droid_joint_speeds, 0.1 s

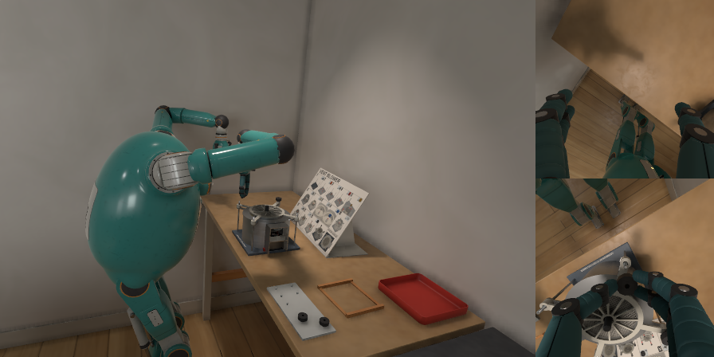R joints 111 32 -75 107 102 -87 35, 347 46 192, 0 1 -100, 46 89 1, 18, tips 0 -17 145, 12 18 146, -12 18 147. L joints 92 108 -72 125 -72 86 -17, 339 381 217, 2 0 -100, 57 -82 1, 126, tips 0 75 146, 12 -74 147, -12 -74 147. Torso joints 469. Base. Camera -112 -1209 615, 40 88 -25, 92 -39 8

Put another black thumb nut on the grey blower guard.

[-0.01, -0.02, -0.01, -0.01, -0.01, 0.01, 0.00, 0.97, 0.000, 0.000, 0.000, 0.000, 0.000, 0.000, 0.000, 0.000, 0.000, 0.00, 0.01, 0.00, 0.00, 0.00, -0.01, -0.01, 0.00, 0.000, 0.000, 0.000, 0.000, 0.000, 0.000, 0.000, 0.000, 0.000, 0.000, 0.000, 0.000, 0.00]
